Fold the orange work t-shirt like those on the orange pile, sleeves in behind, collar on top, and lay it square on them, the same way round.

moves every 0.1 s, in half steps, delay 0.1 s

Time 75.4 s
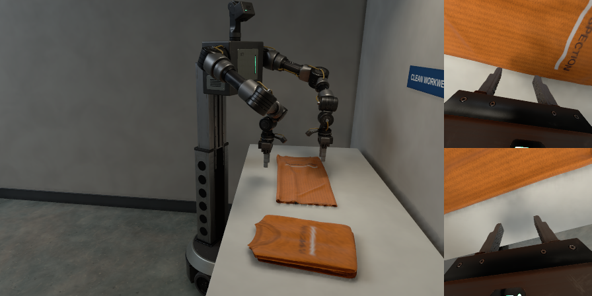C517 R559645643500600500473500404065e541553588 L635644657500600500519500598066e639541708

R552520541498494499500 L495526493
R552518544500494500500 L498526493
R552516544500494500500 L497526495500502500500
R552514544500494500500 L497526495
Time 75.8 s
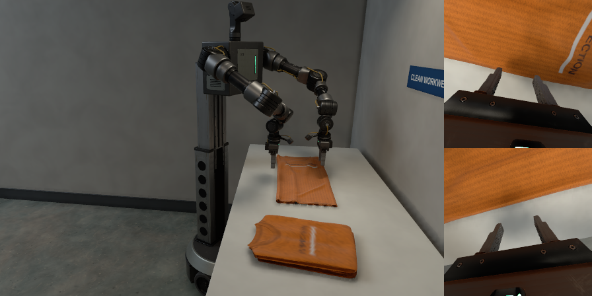C517 R569649650500600500477500403065e548556597 L635649656500600500519500598066e636544706

R552514544 L495526493
R550516543501496498500 L498526493
R546520539 L497526495
R539526531 L497524495
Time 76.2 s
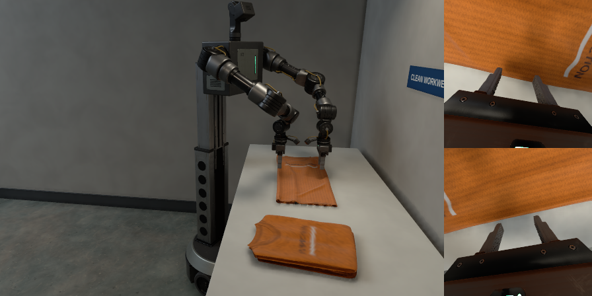C517 R580652659500600500480500402065e555558607 L634654654500600500520500598066e632548704

R530532526 L497524495
R522530517 L497520495
R513522510 L497514498
R506512505
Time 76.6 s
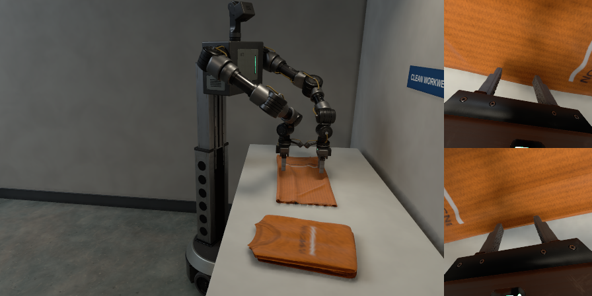C517 R585658663500600500480500402065e558561615 L633658653500600500520500598066e629552702

R503504502 L500502500
hold
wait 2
R500508500 L500508500500502500500
R500516500 L500516500
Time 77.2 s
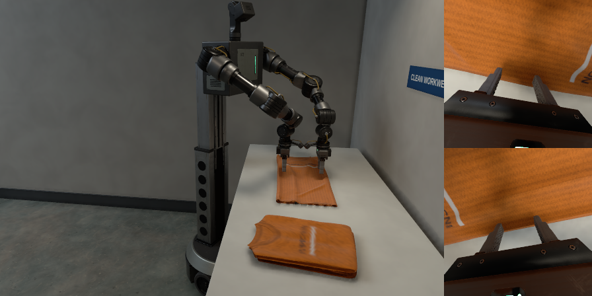C517 R586659664501600500480500402065e558562616 L633659653500600500520500598066e628552702

R498526499 L498524499
R498528499 L500528500
R498530499499500502500 L500530500
R501528498 L500528500
